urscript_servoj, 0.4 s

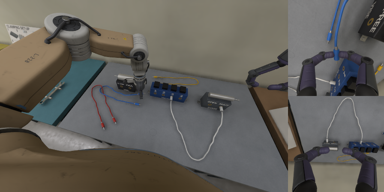R joints 147 30 -130 100 -76 44 59, 380 -299 329, 1 0 -100, 0 100 0, 30, tips 0 -24 130, 0 23 130. L joints 97 6 -112 76 -71 11 1, 433 128 78, 0 0 -100, 93 36 0, 7, tips 0 13 129, 0 -10 130. Torso joints 568. Base. Head 14 54. Camera 89 17 568, 57 15 -81, 25 -97 0
servoj([2.5632, 0.5250, -2.2773, 1.7484, -1.3204, 0.7670, 1.0221]) # right
rq_move(194) # right
set_thumb([0.000, -0.024, 0.130]) # right
set_index([0.000, 0.023, 0.130]) # right
servoj([1.6872, 0.1103, -1.9510, 1.3194, -1.2381, 0.1892, 0.0156]) # left
rq_move(240) # left
set_thumb([0.000, 0.013, 0.129]) # left
set_index([0.000, -0.010, 0.130]) # left
set_torso([0.568])
set_base([0.000, 0.000, 0.0000])
set_head([0.2506, 0.9441])

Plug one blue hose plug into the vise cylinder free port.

servoj([2.5661, 0.5229, -2.2780, 1.7446, -1.3230, 0.7705, 1.0186]) # right
servoj([1.6448, 0.1866, -1.9576, 1.3988, -1.2168, 0.1431, 0.6072]) # left
rq_move(255) # left
set_thumb([0.000, -0.003, 0.119]) # left
set_index([0.000, 0.015, 0.111]) # left
set_torso([0.567])
